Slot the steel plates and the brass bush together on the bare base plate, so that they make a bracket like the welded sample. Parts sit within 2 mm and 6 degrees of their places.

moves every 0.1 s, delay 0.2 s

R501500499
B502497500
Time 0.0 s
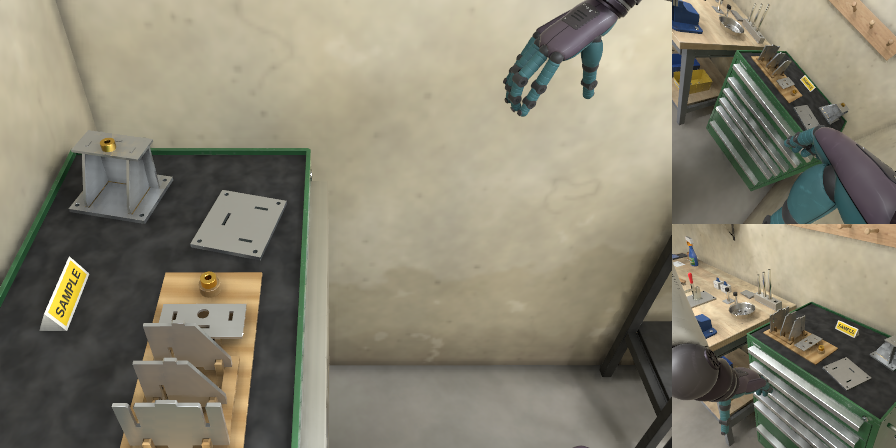C544 R581622439500600500407500464096t515488623i521606624m504606625r487607622l472604602e591523381

B509491500
B517481500
R497500501 B526471500
B533463500
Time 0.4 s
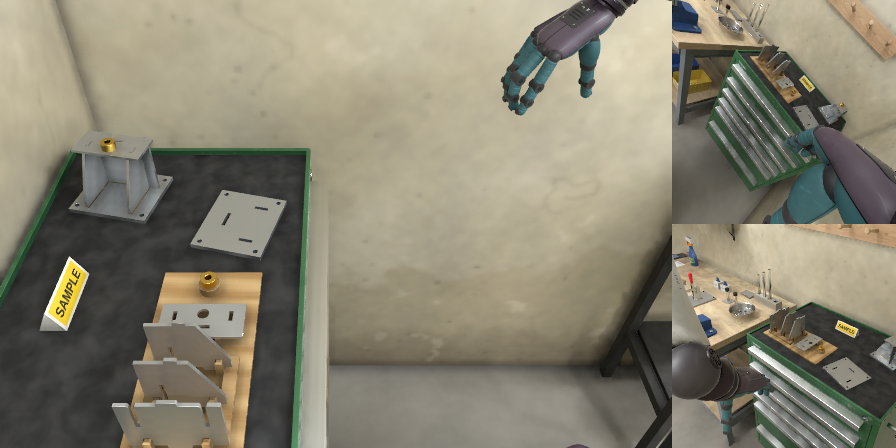C544 R579622440500600500407500464096t515488623i521606624m504606625r487607622l472604602e589523382

B539458499
B542454499
B544451499
B544451500
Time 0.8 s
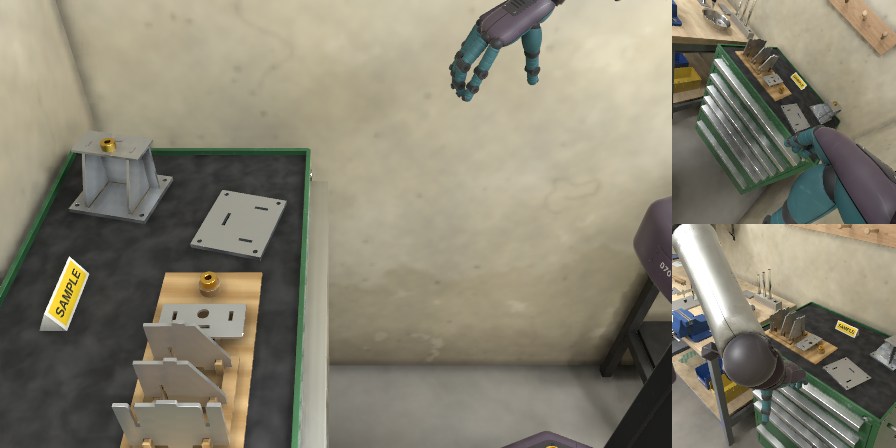C544 R556622452500600500407500464096t515488623i521606624m504606625r487607622l472604602e566523393

B542453500
B538457500
B533463500
B527471500
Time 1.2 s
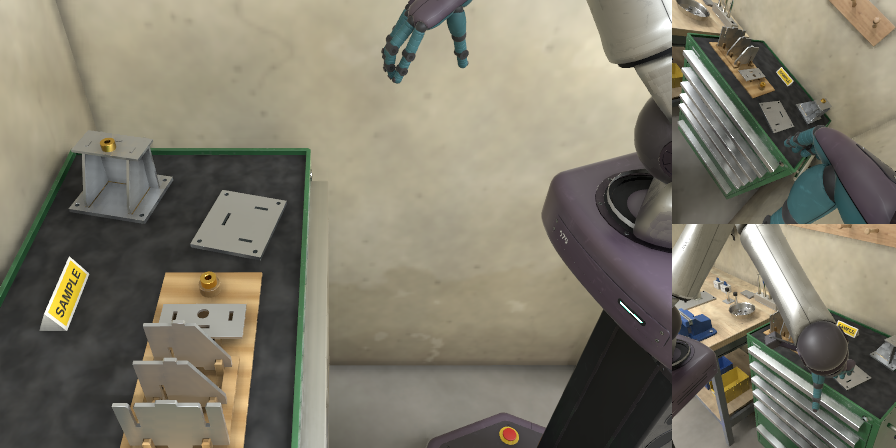C544 R534622463500600500407500464096t515488623i521606624m504606625r487607622l472604602e547523403

B519479499
B510489499
hold
hold
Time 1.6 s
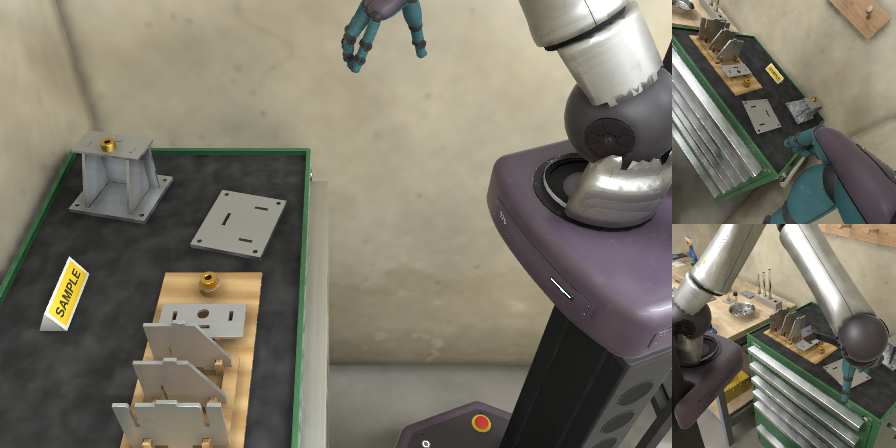C544 R521622470500600500407500464096t515488623i521606624m504606625r487607622l472604602e532522411

hold
hold
hold
hold
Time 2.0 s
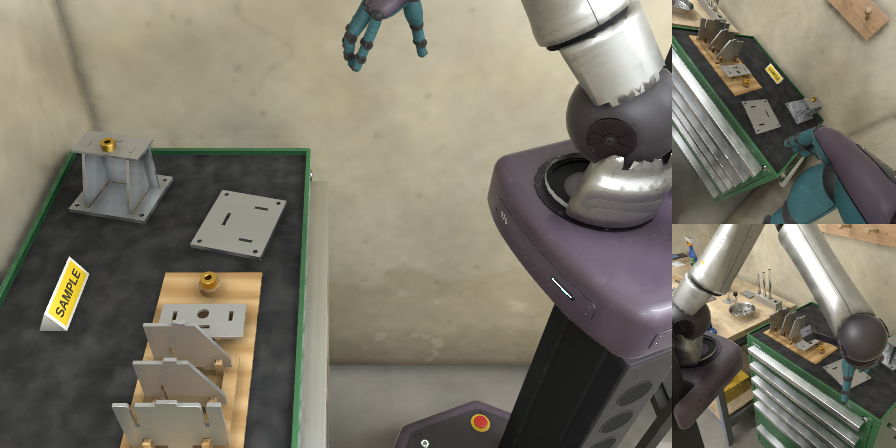C544 R521622469500600500407500464096t515488623i521606624m504606625r487607622l472604602e531522411

hold
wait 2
Ri501500500r500492501l500499501
Ri502500500m501500500r500462496l502480507
Rm502500500r502437471l505448498
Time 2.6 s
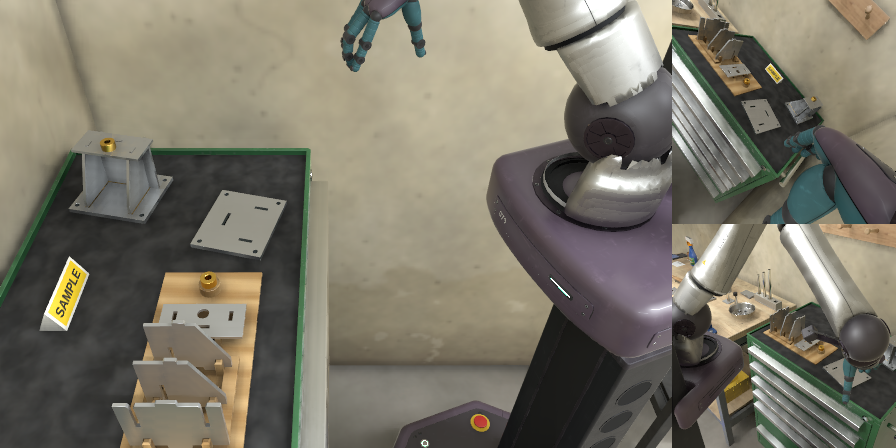C544 R521622470500600500407500464096t515488623i521606624m504606625r487607622l472604602e530523411

Ri502500500r502446450l507437471
Rr502473451l505458452
Rr501495472
Rl501500484
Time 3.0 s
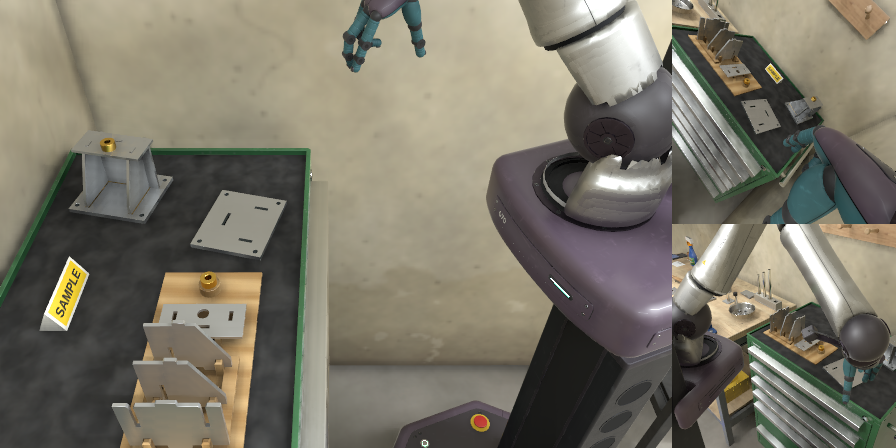C544 R521622470500600500407500464096t515488623i523605624m506606625r489541584l478543590e530523411

Rl501500498
R497502497r500500498l500500498
R490506493500498500500
R481512488500497500500r500500499l500501497
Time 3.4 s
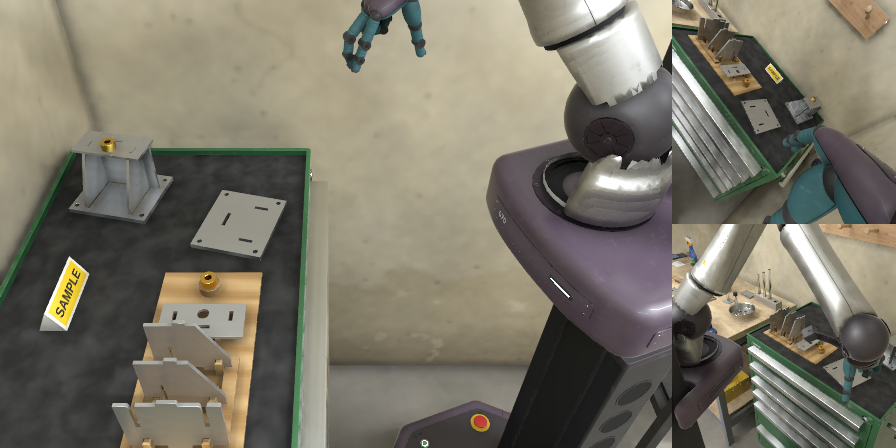C544 R521622470500600500407500464096t515488623i524605624m506606625r490540567l479538563e530523411

R471518482500495500500
R464522478500494500500
R460524476500493500500
R459525475500493500500
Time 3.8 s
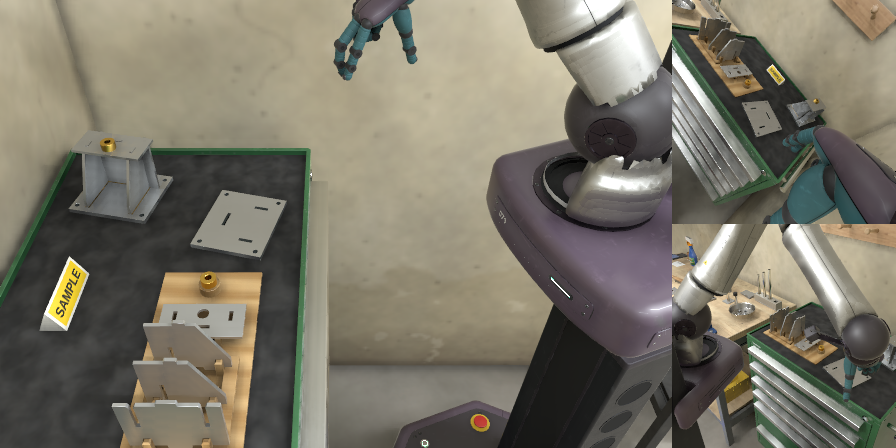C544 R516625467500600500408500462096t515488623i524605624m506606625r490540566l479539560e528523410

R459526475500493501500
R459527475500493501500
R460527475500493501500
R461526476500494500500
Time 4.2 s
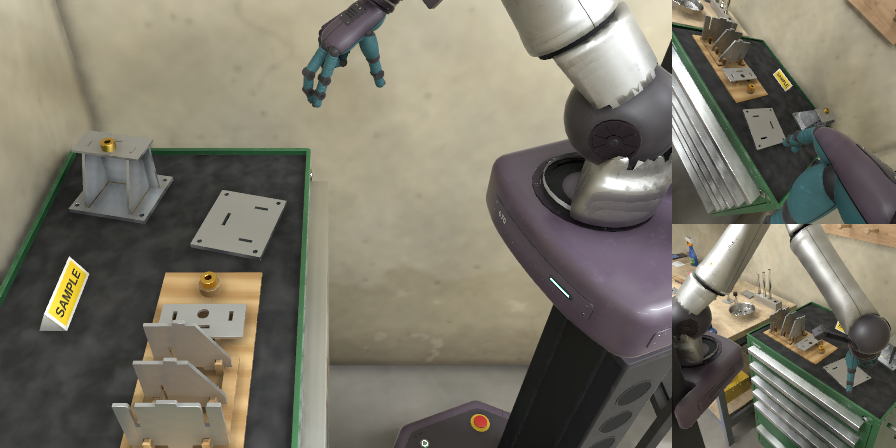C544 R502634459500600500411500454096t515488623i524605624m506606625r490540566l479539559e521528407

R464524477500494500500
R470520481501495500500
R477515484500496501500
R485510489500497501500
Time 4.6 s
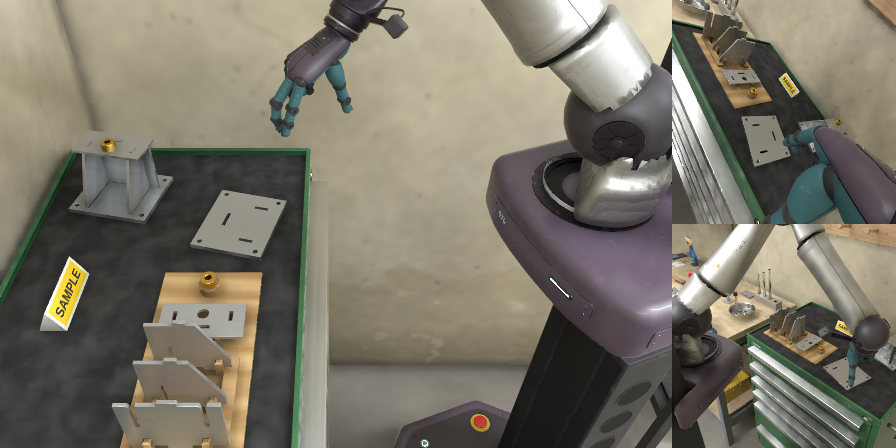C544 R489642452501600499415500448096t515488623i524605624m506606625r490540566l479539559e516532405

hold
hold
hold
hold
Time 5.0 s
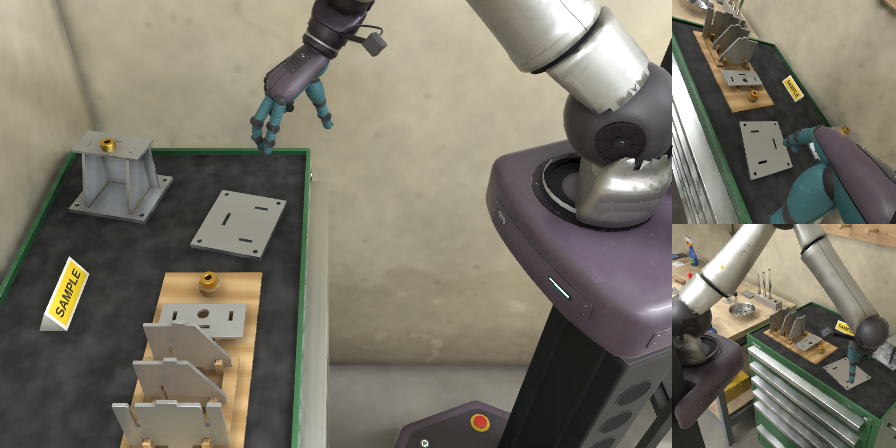C544 R484645449500600500416500445096t515488623i524605624m506606625r490540566l479539559e514534404

hold
hold
hold
R503499499
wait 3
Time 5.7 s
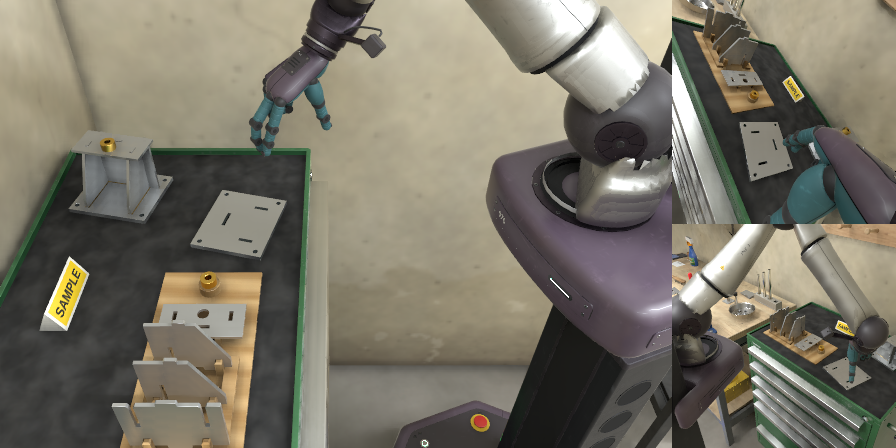C544 R484645449500600499416500445096t515488623i524605624m506606625r490540566l479539559e514534404

R501499500
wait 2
R497499493501497500500
R493499484501494500500
R486499472500490500500
R481499463500488500500
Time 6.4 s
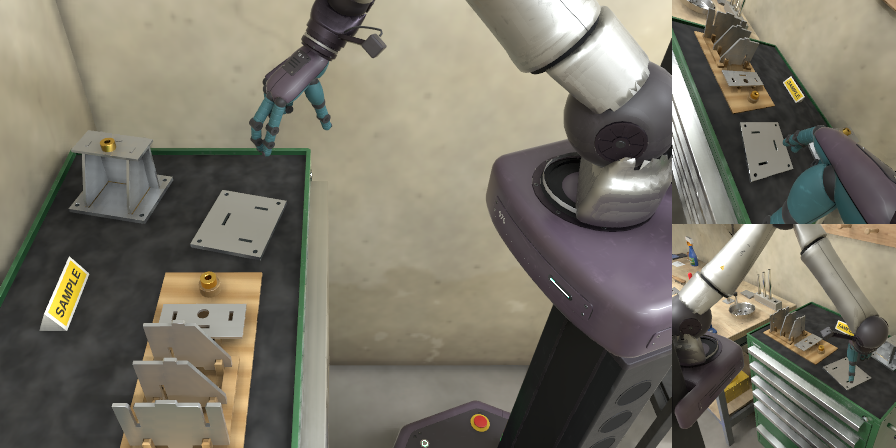C544 R483645447500600500418500443096t515488623i524605624m506606625r490540566l479539559e514533403

R478499458500486500500
R476498455500485500500
R477497455500484500500
R477497455500484500500
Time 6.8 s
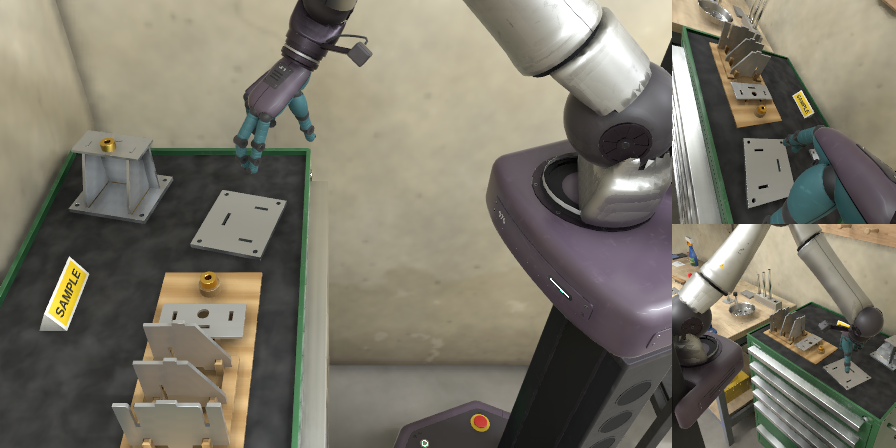C544 R477645436500600500426500433096t515488623i524605624m506606625r490540566l479539559e513533397

R478498455500484500500
R477498455500484501500
R479498458500485501500
R481498463500487500500
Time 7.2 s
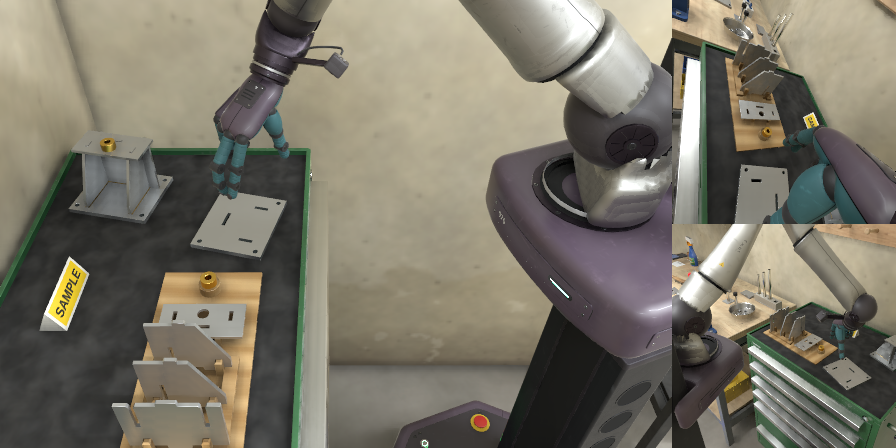C544 R470645423500600500437500422096t515488623i524605624m506606625r490540566l479539559e512532391

R485499470499489500500
R489499478500492500500
R494499486
hold
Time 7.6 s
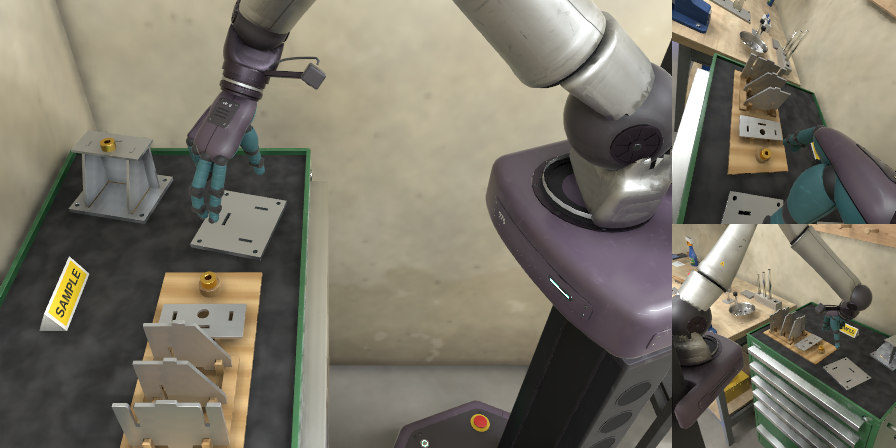C544 R463644411500600500450500414096t515488623i524605624m506606625r490540566l479539559e511533385

hold
hold
hold
R500497491499497500500t500505501i500493501m500494500
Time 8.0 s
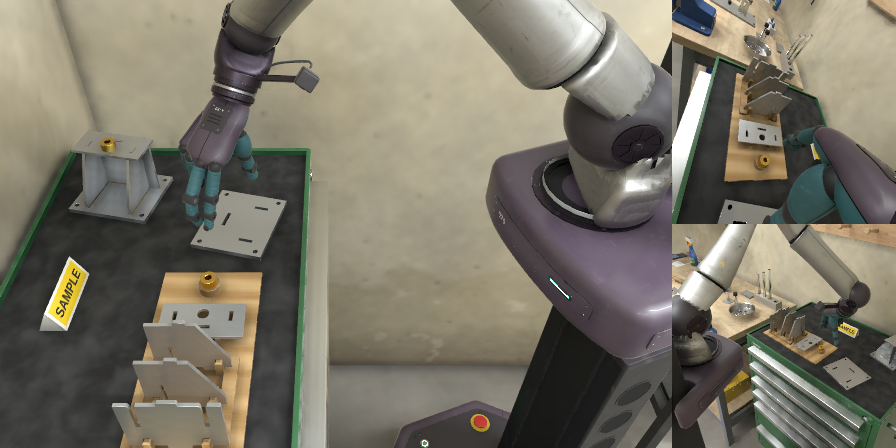C544 R462644410500600500451500413096t515488623i524605624m506606625r490540566l479539559e511533384

R499494480500494500500t500512501i500485501m500488500
R498491465500491500500t500512501i500486501m500488500
R497489455500489500500t500513500i500489500m500488500
R496490448500487500500t500512500i500489500m500488500
R495491445500487500500t500513500i500489500m500488500
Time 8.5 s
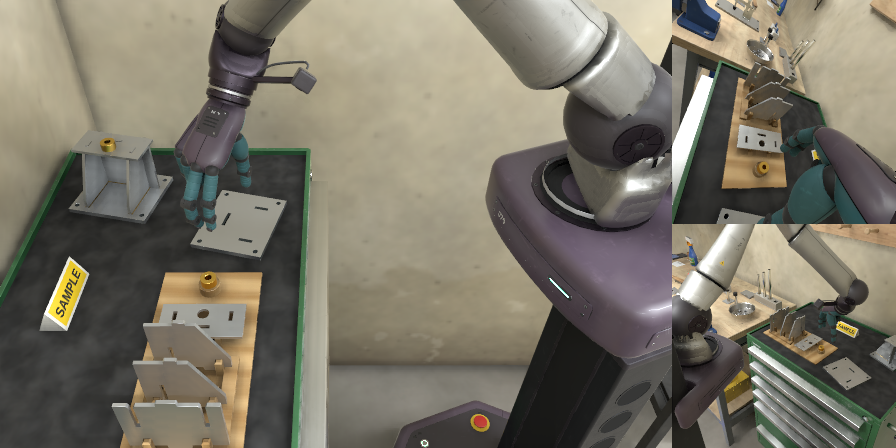C544 R461643405500600500455500410081t515498624i524592626m506596625r490540566l479539559e512532382

R496493443500487500500t500513500i500489500m500488500
R496494443500488500500t500511500i500495500m501488500
R496496443500488500500t500504500i500495500m501495500
R496497443499488500500t500502500i500496500m500495500
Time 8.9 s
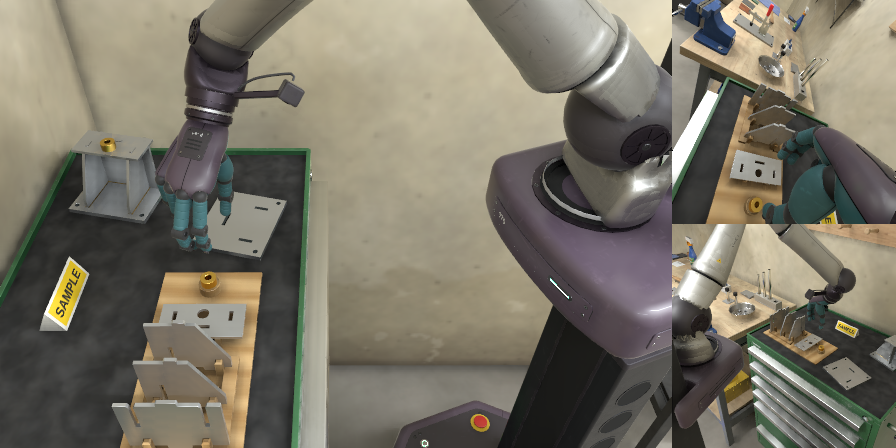C544 R459640389500600500468500405052t515513624i524579626m506581625r490540566l479539559e514530374

R496498444499489500500t500499500i500499500m500499500
R497499444499489500500t500509499i499495499m500494499r500500499l500500499
R497500444500490500500t500503500i500499500m500499500r500501500l500499500
R497502444500490501500t501510499i500494499m500495499r500500499l500500499
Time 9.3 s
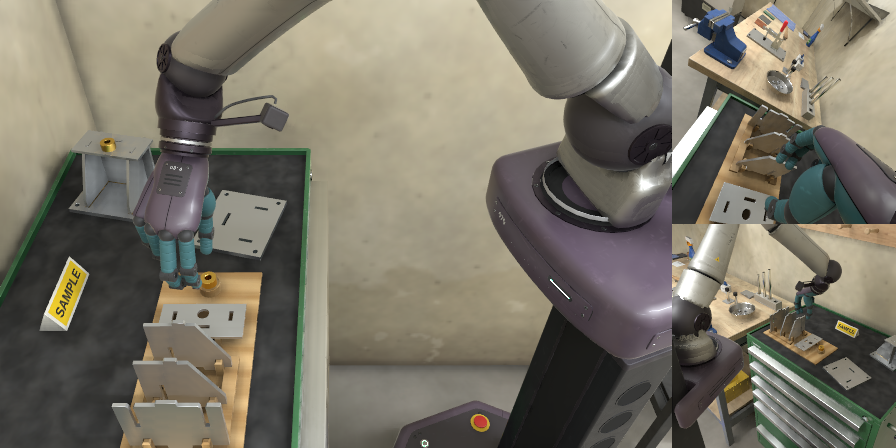C544 R457639368500600500482500402041t515518624i524574626m506574625r490540566l479539559e517529365

R497504444500491501500t500498500i500501500m500502500r500500501l501500501
R497505445500491500500
R497506449500492500500e499508483
R498506453500493500500
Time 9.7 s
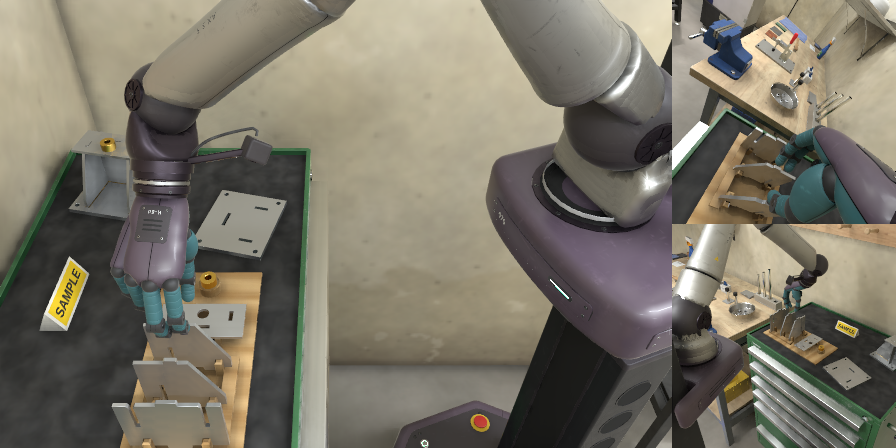C544 R456640353500600500491500400030t516525624i524570625m506570625r490540565l478539559e517530360

R499505463
R500504472499496500500
R500502484
R500501492
